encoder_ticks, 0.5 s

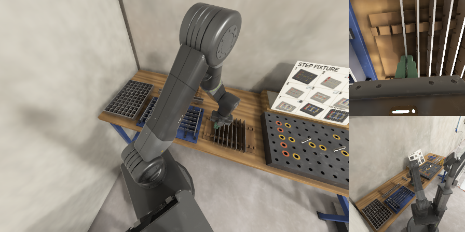R joints 80 44 96 0 40 -30, 74 -463 21, 0 0 -100, -76 -65 0, 2. Torso joints 480. Base. Head -32 54. Camera -108 -41 659, 50 -30 -81, -52 -85 0
2959,2549,3139,2046,2504,1705,2,480,0,0,2048,1689,2666

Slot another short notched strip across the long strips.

2959,2532,3137,2046,2523,1704,0,480,0,0,2048,1688,2666
